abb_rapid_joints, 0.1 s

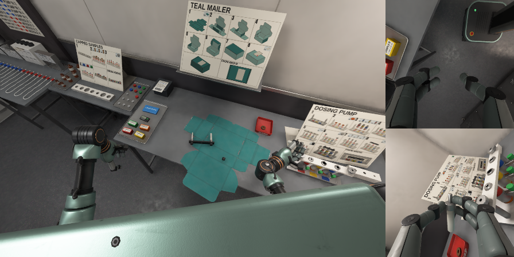R joints -25 18 99 -76 -71 -107, 351 -550 188, 38 -93 -5, -53 -17 -83, 11, tips 0 -15 145, 12 12 146, -12 14 146. L joints 0 16 114 18 -112 7, 402 300 159, 0 0 -100, -100 0 0, 37, tips 0 28 146, 12 -26 147, -12 -26 146. Torso joints 908. Base. Head -7 57. Camera 121 -9 807, 54 -7 -84, -13 -99 0
T_ROB_R: MoveAbsJ [-25.1,18.4,98.5,-75.6,-70.8,-106.6], vmax, fine, tool0;
T_ROB_R: g_MoveTo 11.1;
T_ROB_R: Set_thumb [0.0,-15.1,144.8];
T_ROB_R: Set_index [11.5,11.7,145.8];
T_ROB_R: Set_middle [-11.5,14.3,146.2];
T_ROB_L: MoveAbsJ [-0.3,16.5,113.8,17.9,-112.1,7.1], vmax, fine, tool0;
T_ROB_L: g_MoveTo 37.0;
T_ROB_L: Set_thumb [0.0,27.9,145.7];
T_ROB_L: Set_index [11.5,-26.3,146.6];
T_ROB_L: Set_middle [-11.5,-26.1,146.5];
Set_torso [908.5];
Set_base [0.0,0.0,0.0];
Set_head [-7.2,57.1];

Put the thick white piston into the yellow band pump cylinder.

T_ROB_R: MoveAbsJ [-31.6,25.9,98.7,-76.1,-67.0,-112.1], vmax, fine, tool0;
T_ROB_R: g_MoveTo 0.3;
T_ROB_R: Set_thumb [0.0,-1.5,138.9];
T_ROB_R: Set_index [11.5,3.1,142.7];
T_ROB_R: Set_middle [-11.5,0.4,140.1];
T_ROB_L: MoveAbsJ [-0.3,16.4,113.7,17.8,-112.1,7.1], vmax, fine, tool0;
T_ROB_L: g_MoveTo 36.9;
T_ROB_L: Set_thumb [0.0,28.0,145.7];
T_ROB_L: Set_index [11.5,-26.5,146.5];
T_ROB_L: Set_middle [-11.5,-25.6,146.4];
